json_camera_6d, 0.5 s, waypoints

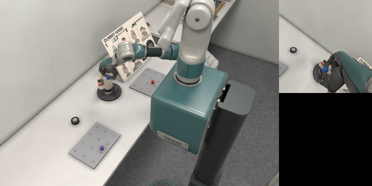R -156 -76 1217, -1 70 71, -85 -38 36, 5, tips 17 32 106, 18 60 108, 7 45 63, -10 43 56, -22 42 51. Base. Camera 1809, 0 -70 -71
{"arm": {"position": [-0.156, -0.076, 1.217], "rotation": [-0.526, 0.604, -0.599, -0.851, -0.381, 0.362], "gripper": 0.005, "thumb": [0.017, 0.032, 0.106], "index": [0.018, 0.060, 0.108], "middle": [0.007, 0.045, 0.063], "ring": [-0.010, 0.043, 0.056], "little": [-0.022, 0.042, 0.051]}, "base": [0.000, 0.000, 0.000]}

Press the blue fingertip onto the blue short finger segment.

{"arm": {"position": [-0.146, -0.161, 1.244], "rotation": [-0.528, 0.606, -0.596, -0.849, -0.382, 0.365], "gripper": 0.000, "thumb": [0.017, 0.035, 0.104], "index": [0.019, 0.054, 0.106], "middle": [0.007, 0.045, 0.063], "ring": [-0.010, 0.044, 0.055], "little": [-0.021, 0.041, 0.051]}, "base": [0.000, 0.000, 0.001]}
